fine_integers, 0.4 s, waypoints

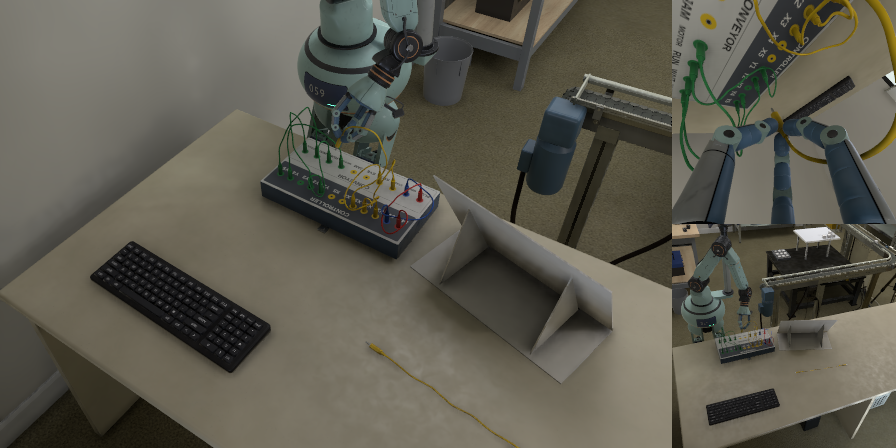R 338 221 222, 61 -26 -75, 79 24 56, 7, tips 0 -17 147, 10 2 144, -7 1 142. Base. Camera 1338 881 1147, -58 -39 -71, -56 83 0
33766,22108,22227,15790,18587,2746,660,0,-1657,14697,1003,173,14351,-706,110,14248,0,0,0

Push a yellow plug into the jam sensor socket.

26459,22018,18231,19231,14080,3512,0,0,-1416,14598,-179,-152,13696,488,-144,13556,0,-5,0
